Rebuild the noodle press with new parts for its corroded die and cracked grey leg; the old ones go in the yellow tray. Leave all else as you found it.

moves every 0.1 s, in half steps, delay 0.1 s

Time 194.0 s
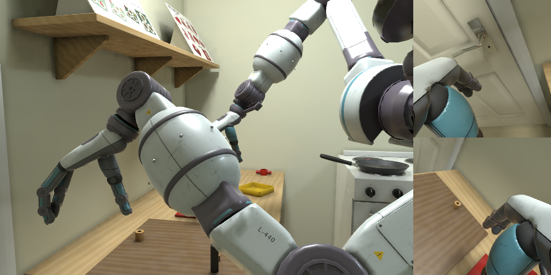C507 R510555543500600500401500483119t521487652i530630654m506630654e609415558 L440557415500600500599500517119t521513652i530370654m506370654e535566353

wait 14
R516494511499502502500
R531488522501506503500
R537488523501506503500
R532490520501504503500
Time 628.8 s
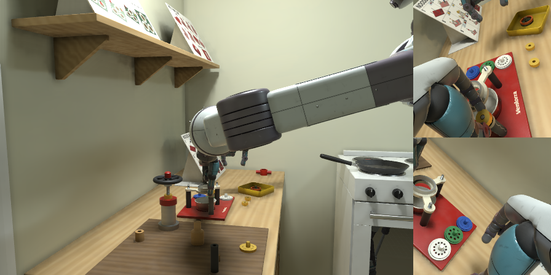C507 R530575627500600500400500500038t522518653i521598655m508554593e668507646 L503588562501600499512499401009t517461654i523419654m509444579e521514426

L502502504t501500500
Lt501500500i500498500
hold
Lt501504499i499494500m500500502
Lt503509499i498490500m500501507
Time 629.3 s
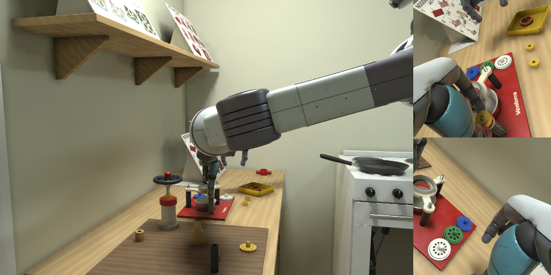C507 R530575627500600500400500500038t522518653i521598655m508554593e668507646 L503588562501600499512499401013t517464654i523417654m509444579e521514426

Lt504510499i498489501m500500507
Lt503505500i499490501m500500507
Lt502500500i499493500m500500507
Li499493500m500501506
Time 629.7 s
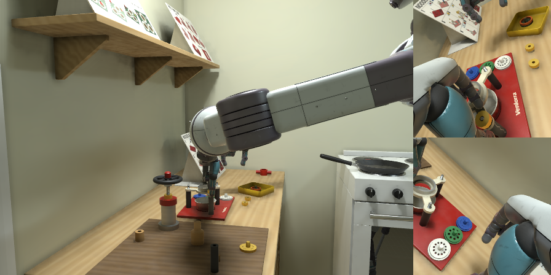C507 R530574627500600500400500500038t522518653i521598655m508554593e668506646 L504588562501600499512499401025t521473653i522409654m509445587e521514426

Lt500498500
Lm500500502
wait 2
Li499494501
hold
L499496503i500500501
L499490503i500504500
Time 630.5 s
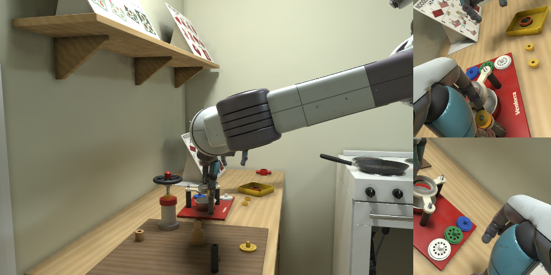C507 R530574627500600500400500500038t522518653i521598655m508554593e668507646 L504588562502600499511499401023t521470653i522408655m509446593e521514426

L499480503t500498499
L501472502501500502500t501493499i501508499m500500497
L503470501i501506499
L502472499t500499500i500502500m500500499
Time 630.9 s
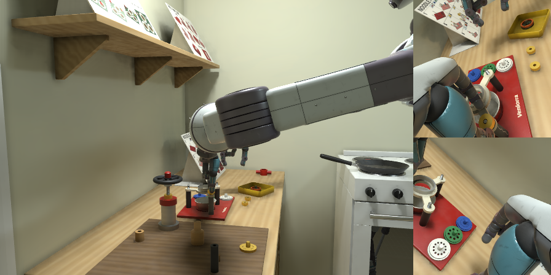C507 R530575627500600500400500500038t522518653i521598655m508554593e668506646 L504583563501600499511499401016t522466652i523414654m509446591e521512426

L497478499503498501500t499506501i499497501m500500502
L497486499t499507501i499496501
L500492500500500500500m500500502
L500496500
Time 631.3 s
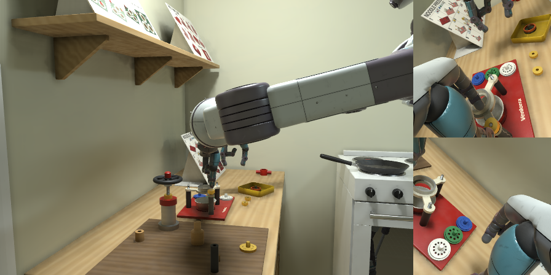C507 R530575627500600500400500500038t522518653i521598655m508554593e668507646 L504579562500600500512500401021t521470653i522412655m509446592e520510425

hold
hold
hold
Lt500502500i500498500m499500501
Lt500511501i501490501m499502511
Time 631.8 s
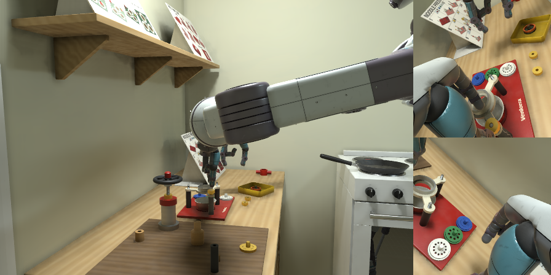C507 R530575627500600500400500500038t522518653i521598655m508554593e668507646 L503579562500600500512500401022t521471653i522412655m509446593e520510425

Lt500524502i503479502m498487538
Lt501530501i507471501m498452556
Lt501527498i510472498m499428545
Lt501518497i507482497m502440520
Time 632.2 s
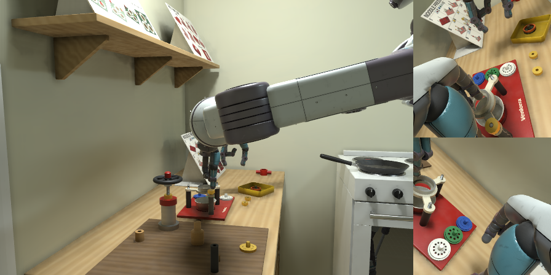C507 R530575627500600500400500500038t522518653i521598655m508554593e668507646 L503579562500600500512500401092t522503655i529380656m506402652e520510425

Lt500511497i504490497
Lm502489499
Li501497499
hold
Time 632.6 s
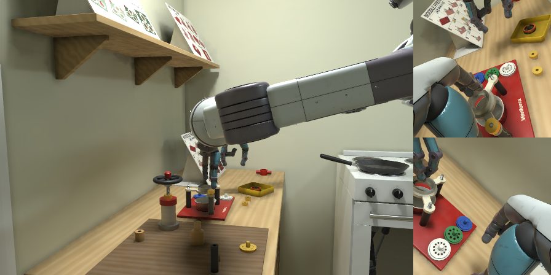C507 R530575627500600500400500500038t522518653i521598655m508554593e668507646 L504579562500600500512500401119t522514652i533373654m509370654e520510425

hold
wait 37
L500500500500508500500t500498501i500501500m500503500
L500502500500518500500t500493501i500502500e498496505
L500502500500526500500i501504500m500505500e500498509
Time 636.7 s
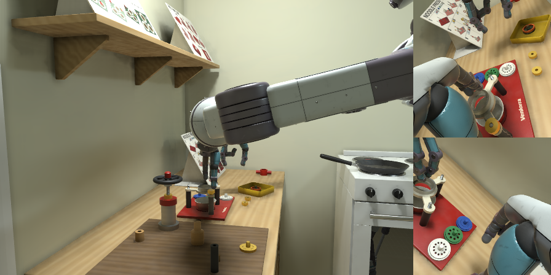C507 R530575627500600500400500500038t522518653i521598655m508554593e668507646 L504579562500600500510500400119t521514652i533373655m509370654e520510425

L498502501500532500500t500495501i501502499m500506500e502506513
L500502500502536499500t500496500i501503498m500506500e502512517
L500504500499536498500t500496500i500504498m500506500
L498502501500536500500t500494499i500502499m500506500
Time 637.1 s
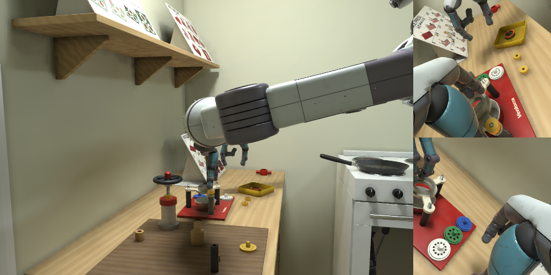C507 R530575627500600500400500500038t522518653i521598655m508554593e668506646 L504580562500600500487500401106t522506654i534381656m509377654e520511427

L499500503500536500500t500493500i500503500m500507501
L502504499499536498500i500505500m500506500
L503502501500536500500t500494500i500506500m500506500
L499502498500536500500t500492500i500508500m500507500
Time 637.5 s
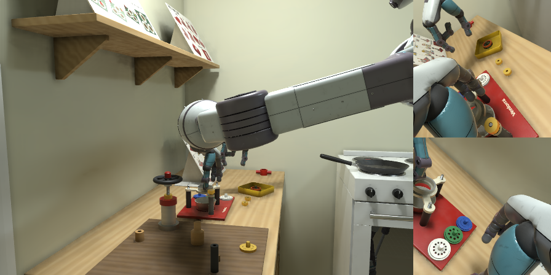C507 R530575627500600500400500500038t522518653i521598655m508554593e668507646 L504580562501600501458501409091t522498654i534387655m509386654e521515434

L498502501498536501500t500491499m500506500e502498539
L498504501498534501500t500490500i500507500m500507500e503496541
L500502500498534501500t500490500i500506500m500508500e503498541
L502504499497536499500t500490500i500508500m500510500e504500543
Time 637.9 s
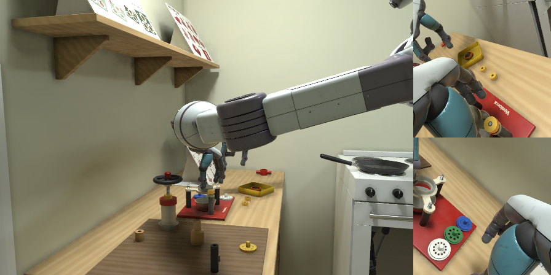C507 R530574627500600500400500500038t522518653i521598655m508554593e668506646 L504581562500600501436501423071t522486653i534396655m509395654e522516442

L501502502499536498500t500492500i500509500m500511500e504498547
L498502501500536500500t500492500i500510500m500511500
L499504503498536501500t500493500i500506500m500505500
L501510502498536501500t500498500i500505500m500505500
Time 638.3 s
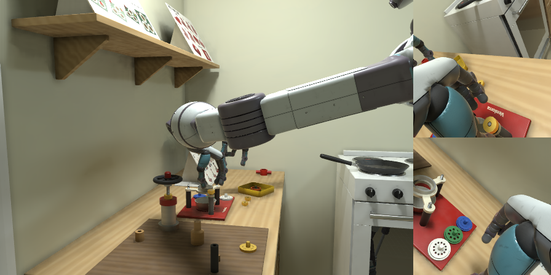C507 R530574627500600500400500500038t522518653i521598655m508554593e668506646 L504581562501600501418501443048t522476653i534407655m509408654e523516451

L501512502498534501500t500498500i500505500m500504500
L500512500498530501500t500500499i500501500m500501500
L500512500498526501500t500494499i500503499m500502499
L500508500498520501500t500498500i500502500m500501500
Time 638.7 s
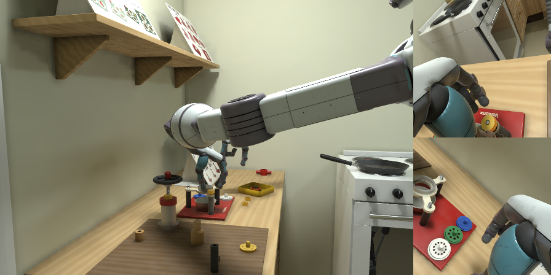C507 R530575627500600500400500500038t522518653i521598655m508554593e668506646 L504584562501600501406501465042t522473653i534411655m509411654e525516460

L500504500498514501500
Lt500495499i500504499m500504499
Lt499500500i500500501m501500500
Li500499500m500499500
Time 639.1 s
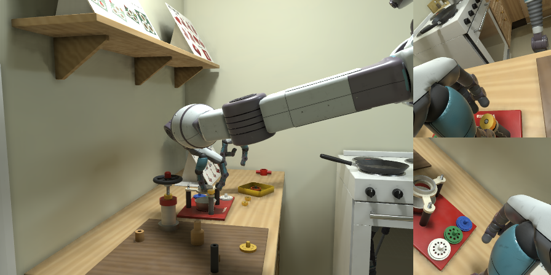C507 R530575627500600500400500500038t522518653i521598655m508554593e668506646 L504584562501600500404501473034t522469652i534415654m509415654e526516463

Lt500503501m500498501
L500502500
L500506500
L500510500t500499500m500501500e499498503
L500512500t500499500
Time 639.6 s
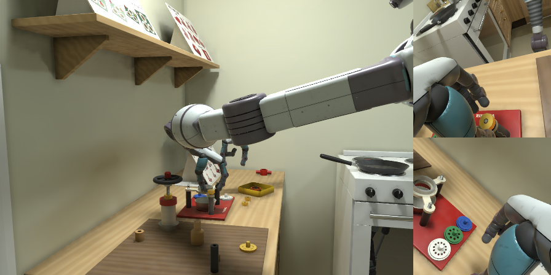C507 R530575627500600500400500500038t522518653i521598655m508554593e668506646 L504585562500600500404500472038t521471653i534413654m509413655e526516463

L497512499i500501500
L499514498
L500510500
L501506502
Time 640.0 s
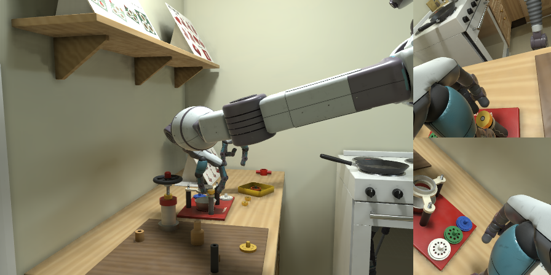C507 R530575627500600500400500500038t522518653i521598655m508554593e668506646 L503588562500600500404500472037t522471653i534414654m509413654e526516463

hold
L502500499
hold
hold
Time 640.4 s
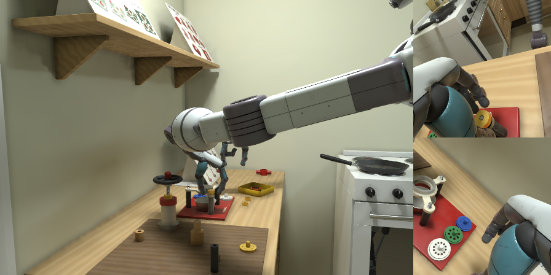C507 R530575627500600500400500500038t522518653i521598655m508554593e668506646 L504588562500600500404500472036t522471653i534414654m509413654e527517463

hold
Lt500499500i500499500
L497500499t500495499i500501500m500502499
Lt500499500i500500501m500501500
Lt500496500i500504500m500504500
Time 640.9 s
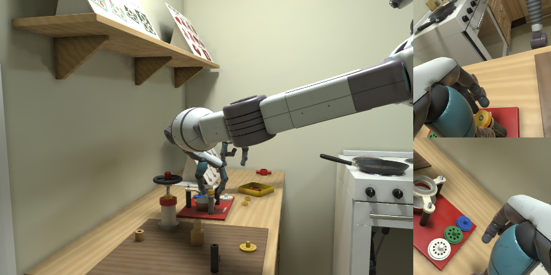C507 R530575627500600500400500500038t522518653i521598655m508554593e668506646 L503588562500600500404500472033t522468653i534414655m509415654e527517463

Li500505500m500504500
Lt500496500i500506500m500505500
Lt500496500i500505500m500504500
Li500505500m500504500
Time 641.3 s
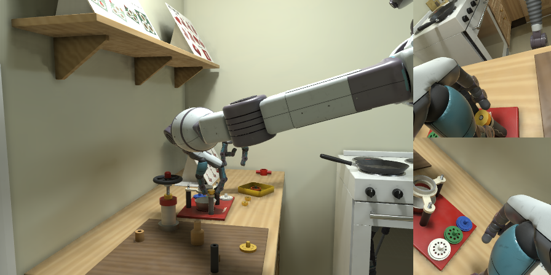C507 R530575627500600500400500500038t522518653i521598655m508554593e668506646 L503588562500600500404500472025t522465653i534419655m509419654e527517463

Lt500501500i500506500m500505500
Li500505500m500504500
Lt500498500i500501500m501500500
Lt500491498i499502499m500501499
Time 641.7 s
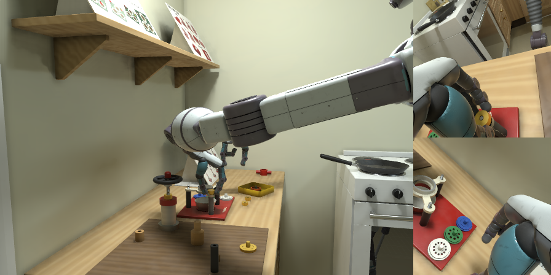C507 R530575627500600500400500500038t522518653i521598655m508554593e668506646 L504588562500600500404500473022t522466653i534424655m509423655e527517463

Lt501486497i499505498m500503498
L500500500t501485496i499507498m499505498
Lm499506498
Li499508498
hold
Lt501486496
